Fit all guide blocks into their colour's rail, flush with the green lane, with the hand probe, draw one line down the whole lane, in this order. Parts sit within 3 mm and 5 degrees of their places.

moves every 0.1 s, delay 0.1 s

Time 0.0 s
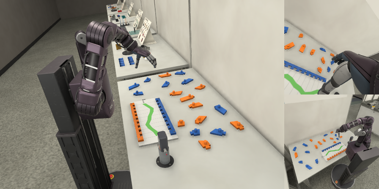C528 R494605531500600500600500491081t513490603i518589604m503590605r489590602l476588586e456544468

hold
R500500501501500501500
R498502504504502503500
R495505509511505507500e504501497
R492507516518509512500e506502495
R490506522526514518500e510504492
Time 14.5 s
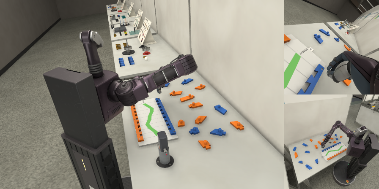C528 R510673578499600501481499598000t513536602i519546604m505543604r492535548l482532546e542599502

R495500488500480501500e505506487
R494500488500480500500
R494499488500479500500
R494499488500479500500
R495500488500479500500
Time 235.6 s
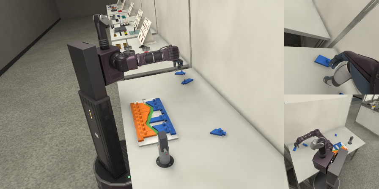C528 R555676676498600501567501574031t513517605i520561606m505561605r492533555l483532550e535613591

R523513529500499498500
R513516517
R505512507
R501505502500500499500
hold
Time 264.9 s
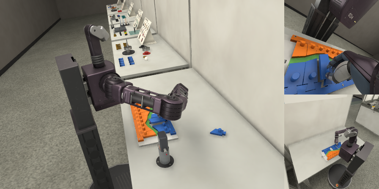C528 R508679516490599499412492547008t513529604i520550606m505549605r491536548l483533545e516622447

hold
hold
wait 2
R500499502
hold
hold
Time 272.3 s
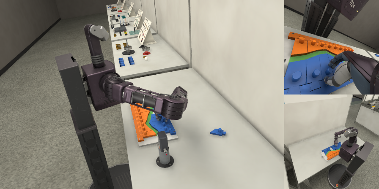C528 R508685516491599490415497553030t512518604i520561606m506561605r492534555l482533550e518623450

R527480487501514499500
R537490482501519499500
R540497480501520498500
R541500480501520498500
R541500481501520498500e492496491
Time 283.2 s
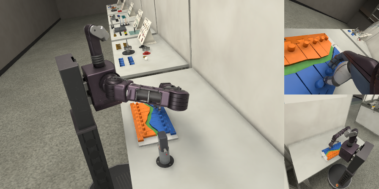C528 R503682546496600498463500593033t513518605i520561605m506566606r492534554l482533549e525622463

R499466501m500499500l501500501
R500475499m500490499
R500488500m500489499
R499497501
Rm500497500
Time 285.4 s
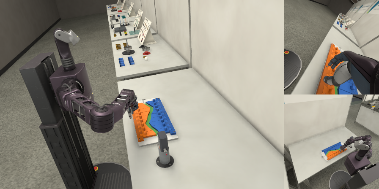C528 R462671517496600500508501600030t513518605i520561605m506561606r492534556l483533550e444616431

B493503487
hold
hold
hold
hold
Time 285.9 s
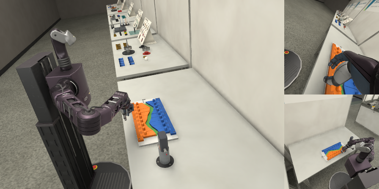C528 R458671514495600500513500599030t513518605i520561605m506561606r492534556l483533550e435616430

R500483499500501500500
R504466494500504500500
R510456484500508500500
R516457475500513500500
R522464467500517499500
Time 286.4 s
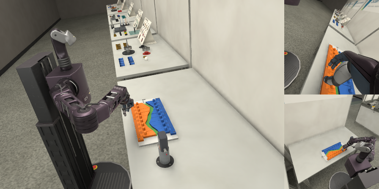C528 R460660511496600500519500598030t513518605i520561605m506561606r492534556l483533550e432611428

R524474463499520499500
R525483462499520499500
R526488462499521500500
R526493462499521499500e482496493
R526496462499520499500
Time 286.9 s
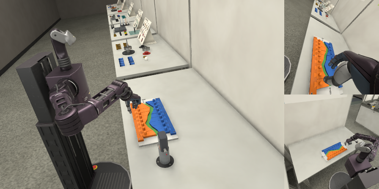C528 R472647493497600501550500587030t513518605i520561605m506561606r492534556l483533550e420608422

R526498461499520499500
R526499461499521499500
R526500461499521499500
R525500462499521499500
R525500462499520500500
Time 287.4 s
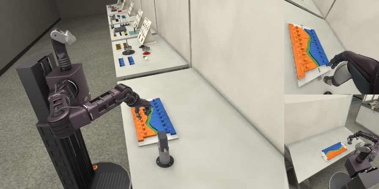C528 R486646473499600502577500563030t513518605i520561605m506561606r492534556l483533550e414607419

R525500462499520500500
R525500463498520499500
R524499464498520499500
R520499470499517499500
R515499479499512499500e504495502
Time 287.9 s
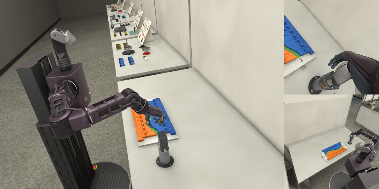C528 R499646453499600501595500533030t513518605i520561605m506561606r492534556l483533550e416608420

R508500489e502496501
R503499497499502499500
hold
hold
hold
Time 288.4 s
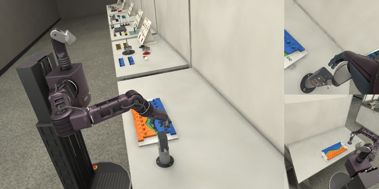C528 R503646447500600500598500522030t513518605i520561605m506561606r492534556l483533550e417607421

hold
Rt500499500i500501500
Rt500493501i500508502m500505501r500499504l500499501
Rt500483501i499515501m499514501r499501521l501497511
Rt500476499i498522499m498522500r497522542l499508531
Rt500479497i498520497m498522499r496546541l495535538
Ri499512497m499515498r498553522l493556521
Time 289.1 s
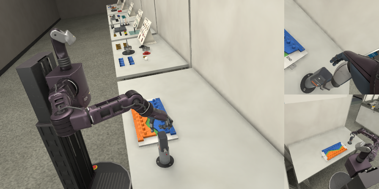C528 R503646447500600500598500522069t513498605i519582606m504579607r490543591l482534575e417607421

Rr500535503l495542504
Rr501516498l498522494
Rt500499500m500501500l500507497
hold
Rl500502499
hold
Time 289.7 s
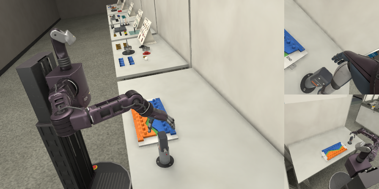C528 R503646447500600500598500522081t513489603i518589604m504590605r489591602l476587586e417607421

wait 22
R500508501t500504501i500497501m500497500r500497500l500498501
R500516501500500501500t500510501i500490501m500494500r500495500l500496502
R500522501l500496502
R500522501t500507500i500493500m500494500r500496500l500495502
R500522502t500507500i500494500m500494500r500496500l500495502
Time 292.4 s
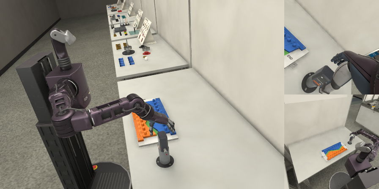C528 R503652447499600500598501522072t513498604i518580605m504585605r489586603l477582589e418608421

R499522501t500507500i500493500m500495500r500496500l500494502
R500520501t500507500i500493500m500495500r500496500l500495501
R500516501t500506500i500494500m500495500r500496500l500496500
R500509501t500506500i500494500m500495500r500496500l499499499
Rt500505500i500494500m500495500r500496500l499501499
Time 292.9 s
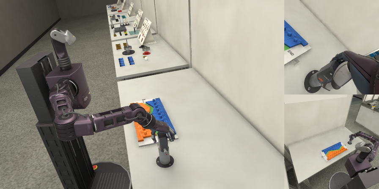C528 R503662447499600500598501522053t513508604i518570605m504576605r489580602l478569593e418612421

Rt500505500i500495500m500495500r500496500l499503498
Ri500495500m500495500r500496500l499503498
R499499502t500504500i500496500m500495500r500496500l499503498
Ri500499500m500495500r500496500l499508498
Rt500503500i500501500m500495500r500495500
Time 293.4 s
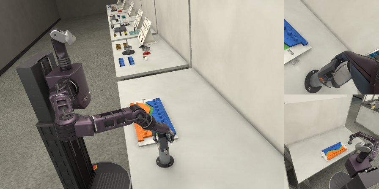C528 R503663447499600500598501522039t513514604i518563605m504569605r490573602l478568594e418612421

Rt500503500m500495500r500495500
Rt500498500m500495500r500495500
Rm499495500r500495500
Rt500501500m499500500r500492500
Rt501514498i499493499m500498499r500493500l500499500
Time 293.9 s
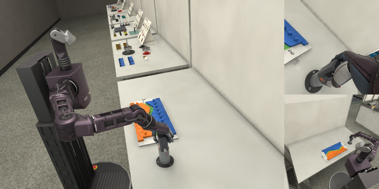C528 R503663447499600500598501522036t513514604i518564605m504562605r490566602l477576592e418612421

Rt502527493i499487498m500495498
Rt503533488i499483496m501491497r500494498l500498501
Rt502530489l500498501
Rt502531488i500481495m500489497
Rm500489497l501500500
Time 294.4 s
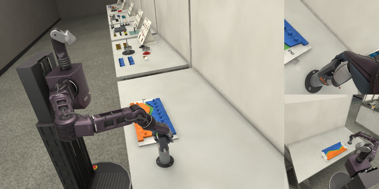C528 R503663447499600500598501522030t514519604i517563605m504562605r489560602l477574592e418612421

Rl500501500
Rt501531488
Ri501494501m500493502r500493501l496501500
Rr499494501l498487502
Rt501530488i501492500m500492500l498487502
Rt500527489i500489499m501489497r501491499l499487501
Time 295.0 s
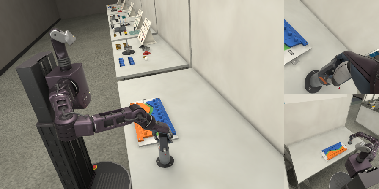C528 R503663447500600500598500522030t514522604i518566607m502563608r488561604l474570593e418612420

Rm501489497l502488500
Ri500490500l504488499
Rl505489498
Rl505489497
Rt498527490r500493499l505489497
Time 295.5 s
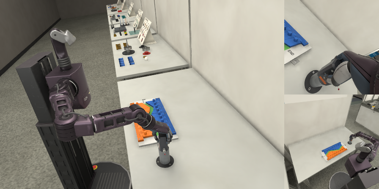C528 R503663447500600500598500522030t516521604i517565608m503562608r488559605l475551594e418612420

Rt496527490i501491500m500491499r500495499l506489497
hold
hold
hold
R500483500
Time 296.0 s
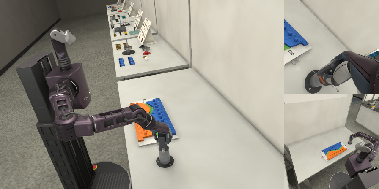C528 R503663447500600500598500522030t518520604i518565608m502561608r488557604l476546593e418612420

R500464500
R500447501
R498443505i501492500m501493500r500496500e501481502
R496453522i501493500r500495500e504480504
R494468540500501500500
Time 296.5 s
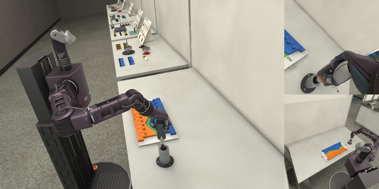C528 R503643448500600500598500522030t518520605i518565608m502560609r488557605l476546593e418607421

R492483553m500493500r500495500
R492492557
R491498559501501500500
R491499559
R490499560501501499500e524488516
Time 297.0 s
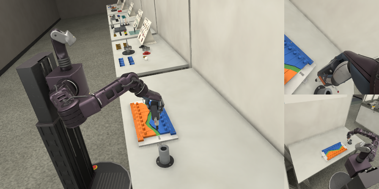C528 R499637475500600501598500520030t518520605i518565608m501560611r487556606l476545593e424601425

R491499559e526487519
R491499559501501500500e529487524
R491499559e531489528
R490499559501501500500e530482533
R490499559e527476537
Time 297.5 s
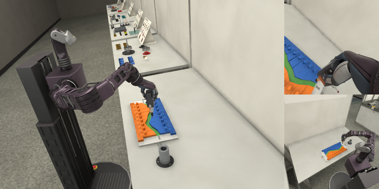C528 R494637504500600502598500519030t518520605i519565608m501560611r487556606l476545593e439595436

R490499560501500499500e524470544
R491498559501501500500e522473547
R491498559501501500500e519472552
R491499558501501500500e517479553
R490499559501501499500e516487554
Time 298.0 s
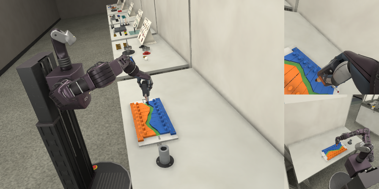C528 R489637534500600503599499517030t518520605i519565608m501560611r487556606l476545593e451582460

R490499559e514494554
R490501558e509493556
R490505558501501500500e505495558
R490510557e508509555
R491516554501501499500e510523550
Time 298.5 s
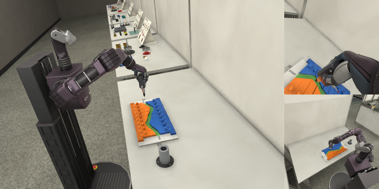C528 R484639563501600504599499515030t518520605i519565608m501560611r487556606l476545593e456577489

R493528544e512535541
R495538532e511539531
R497538518e509535518
R498531506e507528507
R499518500501500500500
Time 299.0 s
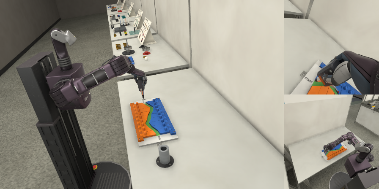C528 R482654581501600505599498515030t518520605i519565608m501560611r487556606l476545593e461593508

R499507499
R499500499
hold
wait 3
R499499499
hold
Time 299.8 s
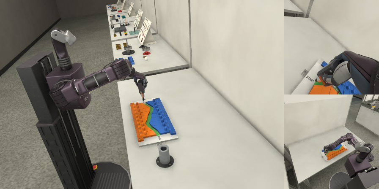C528 R481658580501600506599498515030t518520605i519565608m501560611r487556606l476545593e462597508

hold
hold
R499502501499500500500
R499506501498500501500
R499509501498500501500
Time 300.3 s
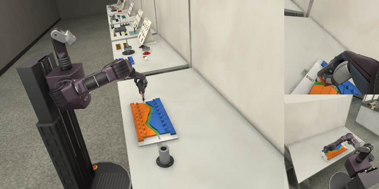C528 R481658580501600505599498515030t518520605i519565608m501560611r487556606l476545593e462597508

R499509500e502511501
R499507500e503515499
R500505499e503514497
R501503496e502507496
R503501492
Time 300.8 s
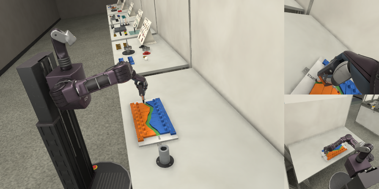C528 R481662580500600504599499515030t518520605i519565608m501560611r487556606l476545593e463603509

R506500488
R510500484
R512501481
R514500478
R515500477e502504477
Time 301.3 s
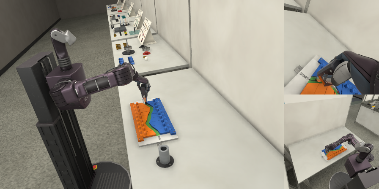C528 R486663573500600504599499515030t518520605i519565608m501560611r487556606l476545593e464603502

R515500477e501502477
R515500478e500497481
R514500477e498488482
R508500477e498490482
R501499476e497492477
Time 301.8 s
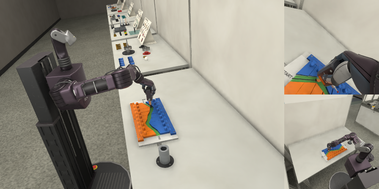C528 R494663561500600504599499515030t518520605i519565608m501560611r487556606l476545593e465602491

R497499475
R495500475
R494500474
R492500474
R491500475
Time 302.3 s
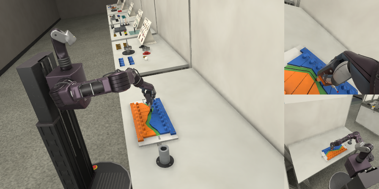C528 R493663550500600504599499515030t518520605i519565609m501560611r487556606l476545593e463600479

R490500475
R492500475
R495500476
R496500476
R496500475
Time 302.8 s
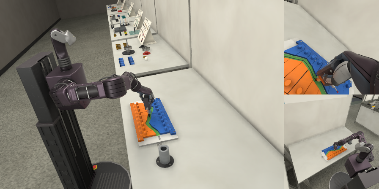C528 R489663535501600504599499515030t518520605i519565609m501560611r487556606l476545593e460600466

R494500475
R492500475
R491500475
R492500475
R498500476
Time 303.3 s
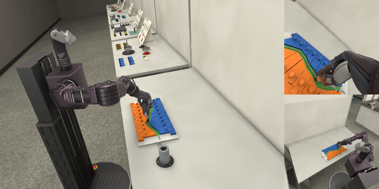C528 R487663523501600504599499515030t518520605i519565609m501560611r487556606l476545593e454601453

R504500477
R508500477
R510500478
R512499478
R514499478e488497488
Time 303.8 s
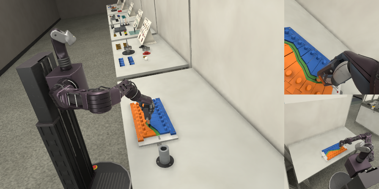C528 R489663510500600504599499515030t518520605i519565609m501560611r487556606l475545593e446602442

R515500478
R515500478
R513499478
R510499478
R508500479
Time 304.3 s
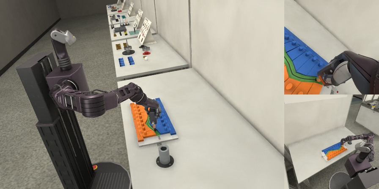C528 R497663498500600504599500515030t518520605i519565609m501560611r487555606l475545593e441602437

R507500482
R505500487
R503499492
R501494496
R500488499
